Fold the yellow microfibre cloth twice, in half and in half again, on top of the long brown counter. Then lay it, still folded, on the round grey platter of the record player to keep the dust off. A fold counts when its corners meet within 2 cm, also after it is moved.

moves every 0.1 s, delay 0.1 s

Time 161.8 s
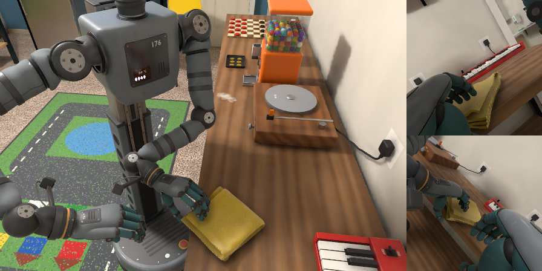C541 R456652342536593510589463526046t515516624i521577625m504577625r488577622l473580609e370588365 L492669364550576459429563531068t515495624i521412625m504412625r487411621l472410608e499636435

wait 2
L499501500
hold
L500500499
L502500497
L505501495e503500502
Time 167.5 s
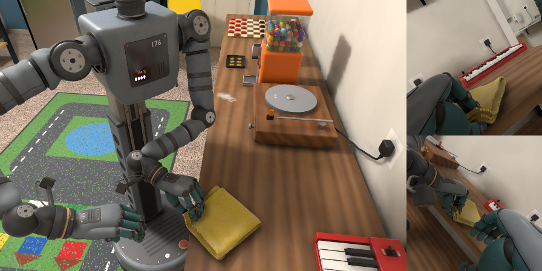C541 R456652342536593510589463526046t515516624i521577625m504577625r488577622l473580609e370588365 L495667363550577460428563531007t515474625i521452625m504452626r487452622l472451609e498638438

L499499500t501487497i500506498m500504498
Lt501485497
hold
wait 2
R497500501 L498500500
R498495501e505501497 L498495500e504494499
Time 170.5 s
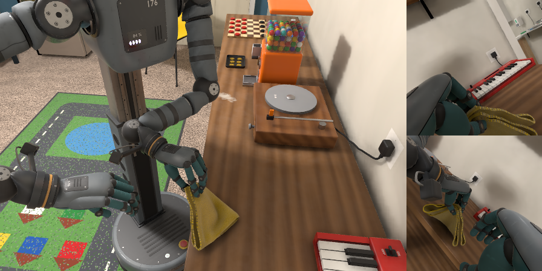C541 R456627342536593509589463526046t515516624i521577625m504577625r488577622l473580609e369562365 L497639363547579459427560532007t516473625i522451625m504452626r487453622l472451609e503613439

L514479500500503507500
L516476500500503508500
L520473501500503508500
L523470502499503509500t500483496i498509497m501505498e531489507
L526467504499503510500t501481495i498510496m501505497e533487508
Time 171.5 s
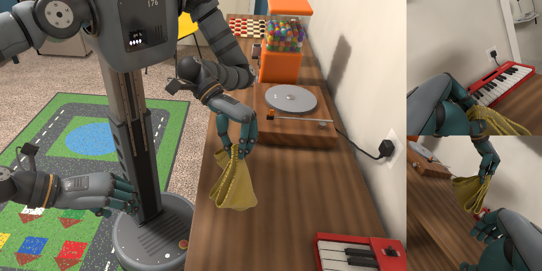C541 R456627342536593510589463526046t515516624i521577625m504577625r488577622l473580609e369562365 L525606367513589455414533540005t514472625i517451625m503453626r487453622l472451609e531603449

L538472521499499506500e526484524
L537474523499498505500e523485526
L536476525499497504500e520484529
L536477528499497504500t501477493i497510495m502505497e517485532
L535480530499497503500t501483496i498507497m502504498e514486534
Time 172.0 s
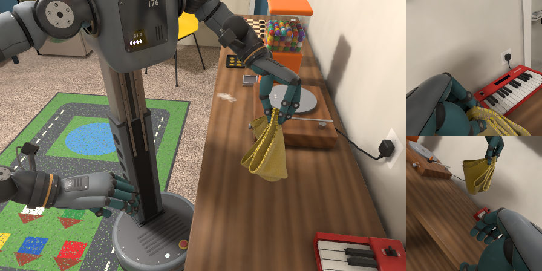C541 R456627342536593509589463526046t515516624i521577625m504577625r488577622l473580609e369562365 L547592379505588453410524537005t516472625i522452625m503453626r487453622l472451609e543594463

L534482533499496502500t501484496
L533483535500495502500t502482495i500508497
L532485537500495502500t501485496i499506498m500504498
L531487539500495502500
L529489541500494501500t501484496i499507497
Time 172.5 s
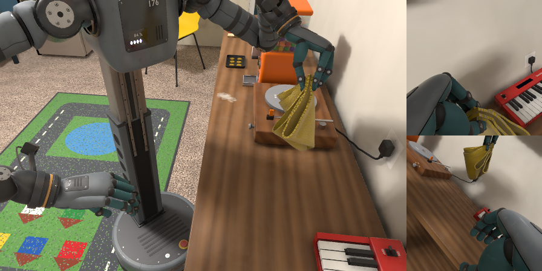C541 R456627342536593510589463526046t515516624i521577625m504577625r488577622l473580609e369562365 L567582398504588453407520529006t515473625i521452625m504452626r487453622l472451609e547586483

L527491542501493501500t501481495i499508496m501505497
L526492544501493501500t502479494i499509496
L525494545501493500500t502477493i499510496m501506497
L524496546501493500500t503475492i499511495
L523498547501493500500t503473491i498512495m500507496
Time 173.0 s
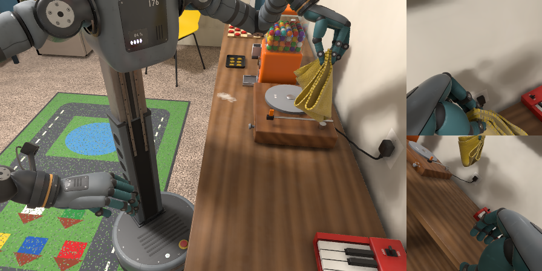C541 R456627342536593509589463526046t515516624i521577625m504577625r488577622l473580609e369562365 L583578422508589455403518518005t515473625i522453625m504452626r487453622l472451609e541585499

L522500547501493500500i496511495
L521502548501493500500
L520504548501493500500
L518507547500494499500
L517509547500494499500
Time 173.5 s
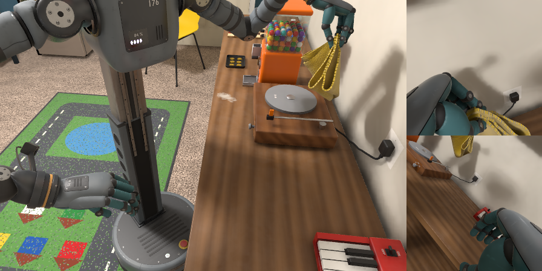C541 R456627342536593509589463526046t515516624i521577625m504577625r488577622l473580609e370563365 L597579448513589457402518506004t516472625i526453625m503452626r487453622l472451609e533593503

L516510545501495499500
L515511541501495499500
L513512538500496499500
L511512536500497499500
L509511533500497499500
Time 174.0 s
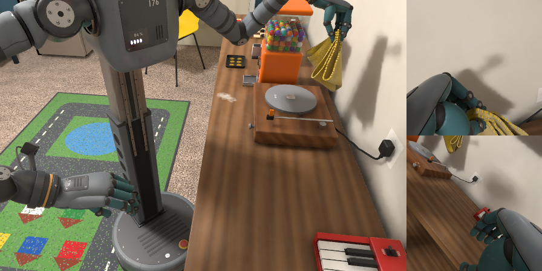C541 R456627342536593509589463526046t515516624i521577625m504577625r488577622l473580609e370563365 L607586473518589458402519498004t515472625i526453625m503452626r487453622l472451609e528596505

L508510530501497499500
L507510526501497499500t502477493i494509496
L507509524500497499500t501480494i494508497m502506497
L506508521500498499500t501486497i495505498m501504498
L504508518500499499500t502485496i497507497
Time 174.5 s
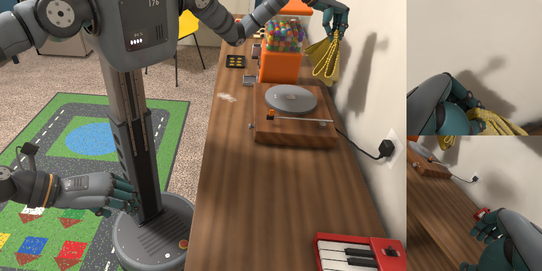C541 R456627342536593509589463526046t515516624i521577625m504577625r488577622l473580609e370563365 L613591486521589460402520493005t514471625i522452625m504452626r487453622l472451609e526597506

L503506516500499499500t502483495i498509496m500506497
L502505513500498499500t502485496i499508497m501505497
L501504510t502483495i499510496m501506497
L500503508t502485497i499509497
L499501504t502486497i499508497m501505498
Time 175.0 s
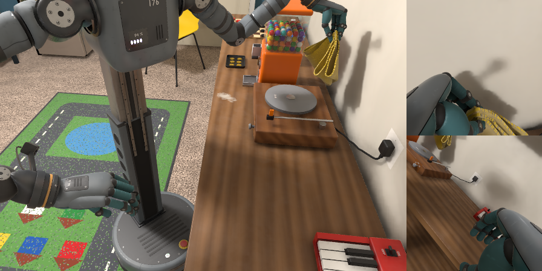C541 R456627342536593509589463526046t515516624i521577625m504577625r488577622l473580609e370563365 L615595494523589460403521491006t514471625i521451625m503451626r487453622l472451609e526597506

hold
hold
hold
hold
hold
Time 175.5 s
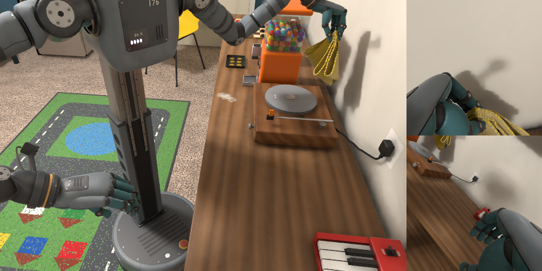C541 R456627342536593509589463526046t515516624i521577625m504577625r488577622l473580609e370563365 L616595494523589460403521491006t514472625i522451625m504451627r487453622l472451609e526597506

L497499500
hold
hold
L498499500
hold
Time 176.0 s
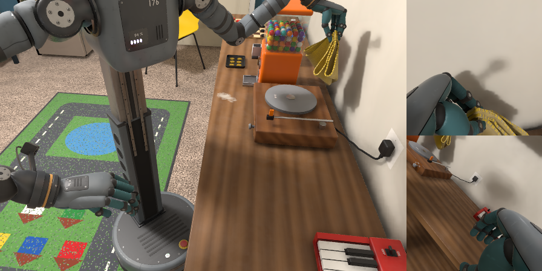C541 R456627342536593509589463526046t515516624i521577625m504577625r488577622l473580609e370563365 L615595494523589460403521491006t514472625i522451625m504451627r487453622l472451609e526597506

hold
hold
hold
hold
hold
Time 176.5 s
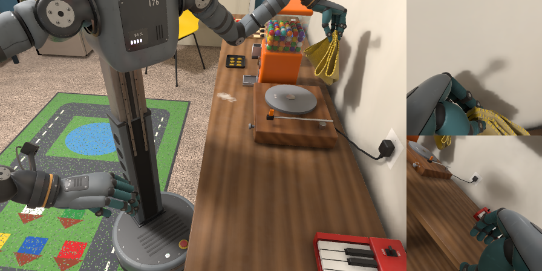C541 R456627342536593509589463526046t515516624i521577625m504577625r488577622l473580609e370563365 L616595494523589460403521491006t514472625i522451625m504451627r487453622l472451609e526597506

hold
hold
hold
hold
hold
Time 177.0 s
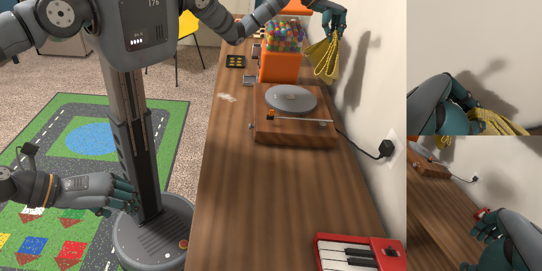C541 R456627342536593509589463526046t515516624i521577625m504577625r488577622l473580609e370563365 L616595494523589460403521491006t514472625i522451625m504451627r487453622l472451609e526597506

hold
hold
hold
hold
hold
hold
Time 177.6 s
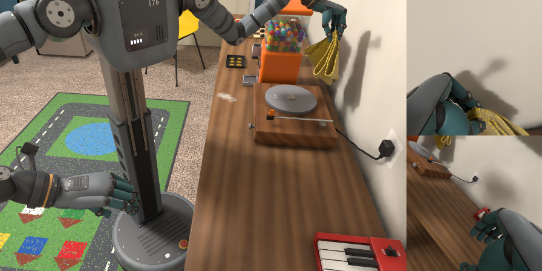C541 R456627342536593509589463526046t515516624i521577625m504577625r488577622l473580609e370563365 L616595494523589460403521491006t514472625i522451625m504451627r487453622l472451609e526597506

hold
hold
hold
hold
hold
L495505501499498502500
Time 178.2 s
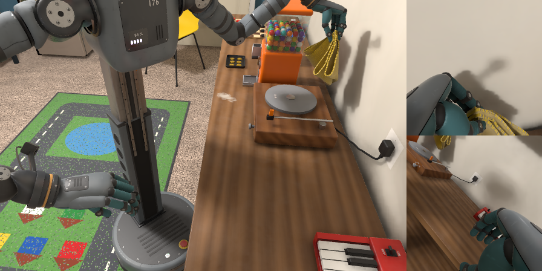C541 R456627342536593509589463526046t515516624i521577625m504577625r488577622l473580609e370563365 L616595494523589460403521491006t514472625i522451625m504451627r487453622l472451609e526597506

L492512502499496505500
L488520503498495508500
L486526503498494511500
L484529502498495512500
L484528500497496512500
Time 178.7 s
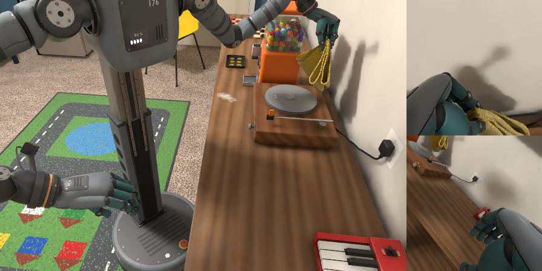C541 R456627342536593509589463526046t515516624i521577625m504577625r488577622l473580609e370563365 L610606496512591459402505482006t514472625i522452625m504451627r487453622l472451609e522600506

L483527498497498511500
L482526497498500509500
L482524496499501505500
L482521496
L485515497
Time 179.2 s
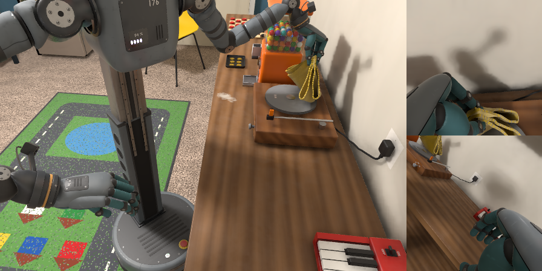C541 R456627342536593509589463526046t515516624i521577625m504577625r488577622l473580609e370563365 L601620494500590457402491481006t514472625i522452625m504451627r487453622l472451609e515605505

L490509499
L495504500
L497501500
hold
hold
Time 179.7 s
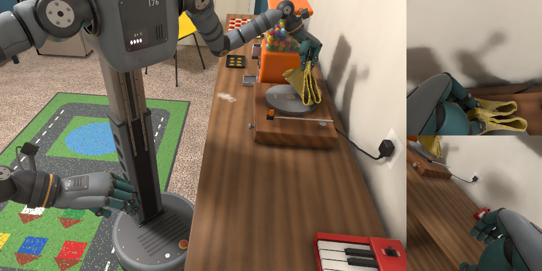C541 R456627342536593509589463526046t515516624i521577625m504577625r488577622l473580609e370563365 L599623494500590457402491481006t514472625i522452625m504451627r487453622l472451609e513606504

hold
hold
L498500500
Le505496503
Le502492510
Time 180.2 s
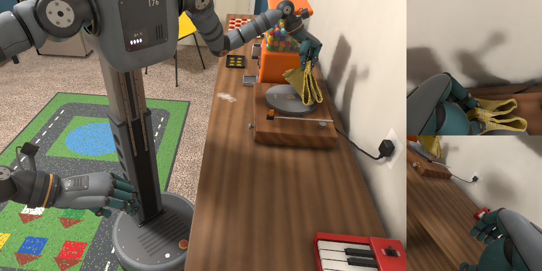C541 R456627342536593509589463526046t515516624i521577625m504577625r488577622l473580609e370563365 L599623494500590457402491481006t514472625i522452625m504451627r487453622l472451609e512606505

Le501488515
Le501487516
Le501486516
L498500499500500499500e501486515
L494503499500500497500e496492510
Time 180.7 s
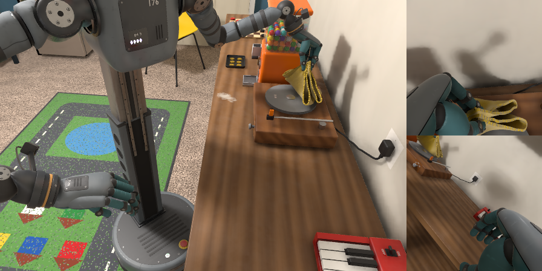C541 R456627342536593509589463526046t515516624i521577625m504577625r488577622l473580609e370563365 L599623494501590457402492481006t514472625i522452625m504451627r487453622l472451609e509600514

L489507498501500495500e490501503
L483512497502500492500e480510496
L478515496502500488500
L475517496503500485500
L475517495503500484500
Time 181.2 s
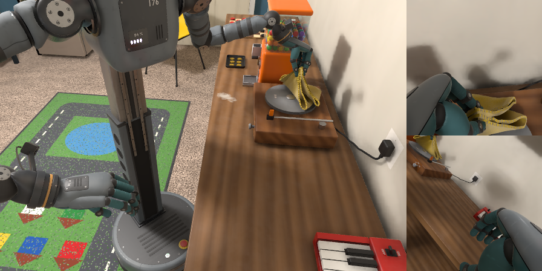C541 R456627342536593509589463526046t515516624i521577625m504577625r488577622l473580609e370563365 L590630492517590461402510481006t514472625i522452625m504451627r487453622l472451609e491606512

L476516495503500484500
L477515495503500483500
L478515495503500483500
L479514495504501483500
L480513495504501483500
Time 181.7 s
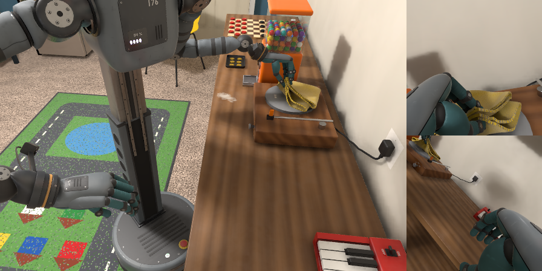C541 R456627342536593509589463526046t515516624i521577625m504577625r488577622l473580609e370563364 L580638490545582466411542483006t514472625i522451625m504451627r487453622l472451609e468608502

L481513496503500483500
L485510498502500485500
L486511502502499490500e522465549
L486512502502499492500e519484523
L486510500502499491500e512499506
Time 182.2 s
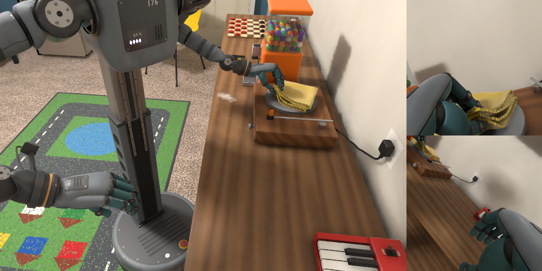C541 R456627343536593509589463526046t515516624i521577625m504577625r488577622l473580609e370563364 L572644489563571470423562485006t514472625i522451625m504451627r487453622l472451609e468591521

L486509497502500490500
L488508497501500492500
L492506498501500494500
L495504500
L497501500500501499500
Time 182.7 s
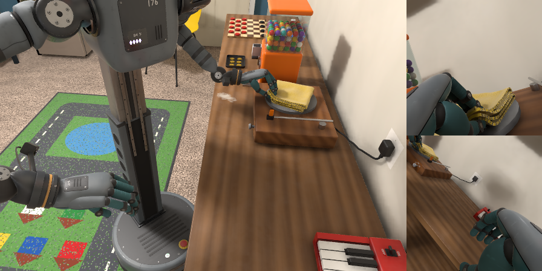C541 R456627342536593509589463526046t515516624i521577625m504577625r488577622l473580609e370563364 L568647488572563472432572486006t514472625i522451625m504451627r487453622l472451609e469593520

hold
hold
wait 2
L499501501
hold
L499501501
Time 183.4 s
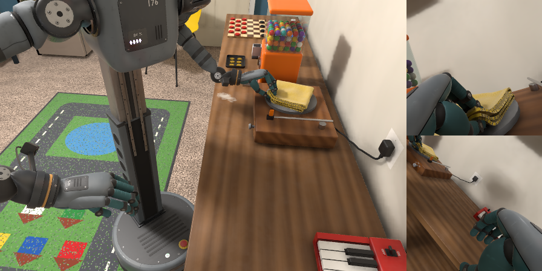C541 R456627342536593509589463526046t515516624i521577625m504577625r488577622l473580609e370563364 L568647488572563471431572487006t515472625i522451625m504451627r487453622l472451609e470592521

hold
hold
hold
L499500500500499499500
L498499499t501490497i499502499m500500498r500496501l499496501
Lt501501499i500484503m500487500r499486501l498484502
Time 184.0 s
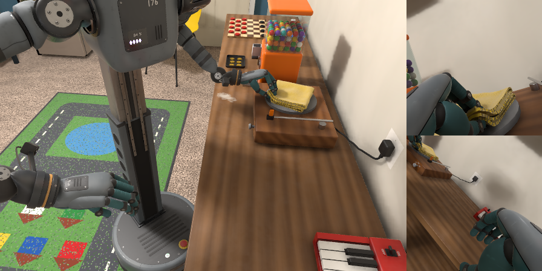C541 R456627342536593509589463526046t515516624i521577625m504577625r488577622l473580609e370563364 L568647488572563472432572486006t515471625i522450625m504450627r487452622l472450610e469593520

L498498500t501512499i500474501m500477500r500469502l500471500
Lt501514500i499476500m500477499r499471500
L498498501t500513500i499480497m500485498r501483498
L496498500t500506500i500490498m500490499r501494498l501492499
L495498499
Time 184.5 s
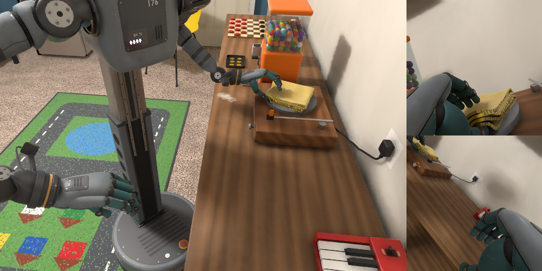C541 R456627342536593509589463526046t515516624i521577625m504577625r488577622l473580609e370563364 L568646488572563472432572486046t515485625i521423626m504425625r487422622l472422610e469592520

L495499499
L495500500
hold
L498500500
hold
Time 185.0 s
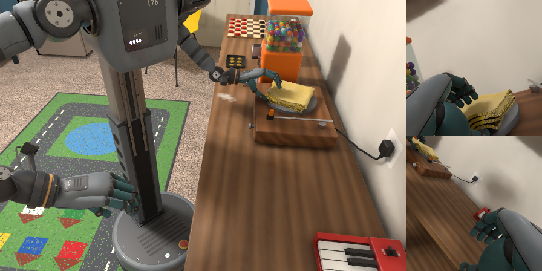C541 R456627342536593509589463526046t515516624i521577625m504577625r488577622l473580609e370563364 L566645487572563472432572486051t515486624i521421625m504421626r487420622l472418610e468592520

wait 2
Le513500505
Le522494512
R498501501 Le527492515
Le529492514
Le531492512
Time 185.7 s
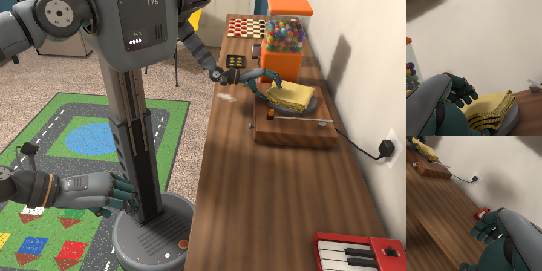C541 R456627342536593510589463526046t515516624i521577625m504577625r488577622l473580609e370563364 L566646488572563471432572486051t515486624i521421625m504421626r487420622l472418610e477587527

Le533491510
Le534491508
Le535493505
Le535493503
Le536494501
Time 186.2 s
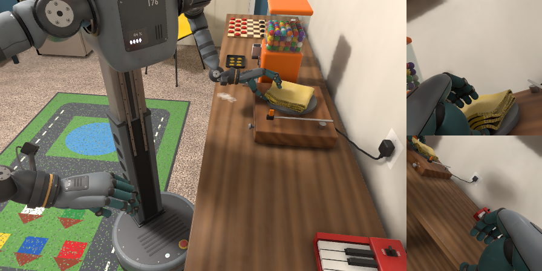C541 R456627342536593509589463526046t515516624i521577625m504577625r488577622l473580609e370563364 L566645488573563472432572486051t515486624i521421625m504421626r487420622l472418610e493581531

Le535494499
Le535495496
Le535497493
Le534496492
Le532498490
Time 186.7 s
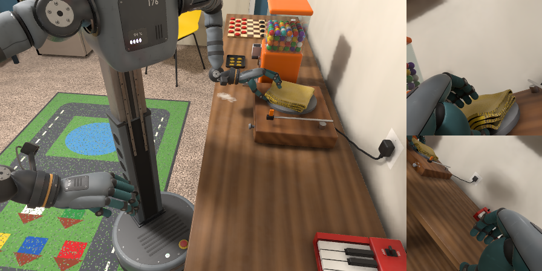C541 R456627342536593509589463526046t515516624i521577625m504577625r488577622l473580609e370563364 L566646488573563472432572486051t515486624i521421625m504421626r487420622l472418610e511577529

L498500499e529499489
Le527500488
Le525500487
Le522500487
Le519501488
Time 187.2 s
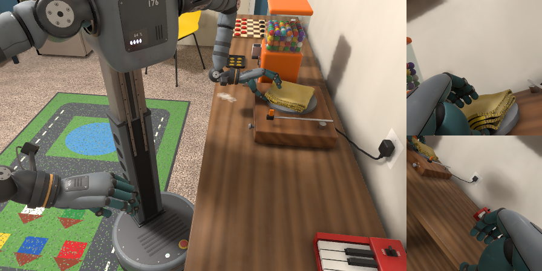C541 R456627342536593509589463526046t515516624i521577625m504577625r488577622l473580609e370563364 L566645487573563472432572486051t515486624i521421625m504421626r487420622l472418610e524576523

Le517502488
L497500500
L494500500e505501496
L490501499
L488501498
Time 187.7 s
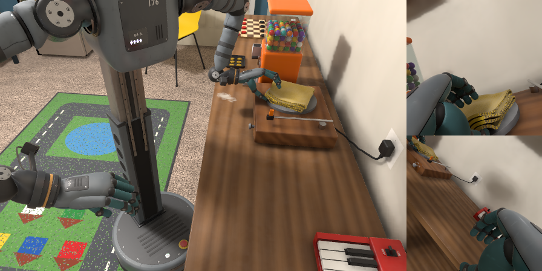C541 R456627342536593509589463526046t515516624i521577625m504577625r488577622l473580609e370563364 L565645488573563472432572486051t515486624i521421625m504421626r487420622l472418610e528576520

L485501497499500501500
L483500496499500502500
L482499496500500502500
L481497496499500503500
L482496497499500504500
